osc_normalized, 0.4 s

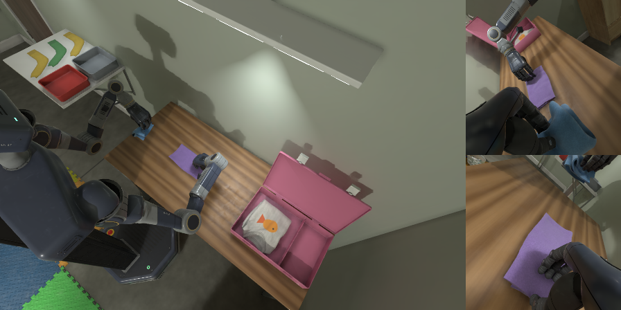R 496 -186 19, 0 1 -100, 4 100 1, 33, tips 15 22 124, 21 71 125, 4 71 125, -12 71 121, -28 73 109. L 452 160 157, 0 0 -100, 0 100 0, 9, tips 14 -27 125, 17 -50 125, 3 -51 127, -12 -48 122, -28 -49 109. Base. Camera 118 -602 1161, 43 25 -87, 59 -81 6

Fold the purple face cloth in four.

[0.000, 0.000, -0.013, 0.000, 0.000, 0.000, 0.32, 0.000, 0.010, 0.001, 0.000, -0.003, 0.006, 0.000, -0.007, 0.006, 0.000, 0.000, 0.000, 0.000, 0.000, 0.000, -0.092, 0.013, 0.028, 0.000, 0.000, 0.000, 1.00, 0.000, 0.000, 0.000, 0.000, 0.000, 0.000, 0.000, 0.000, 0.000, 0.000, 0.000, 0.000, 0.000, 0.000, 0.000, 0.000, 0.000, 0.000]
